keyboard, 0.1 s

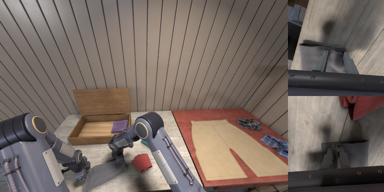R -166 772 320, 0 100 1, 41 1 -91, 15. L -372 772 233, 0 100 0, -40 0 91, 36. Base. Camera 795, 0 56 83, 100 0 0

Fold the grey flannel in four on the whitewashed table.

R> s1 x8 L> d2 s2 x10
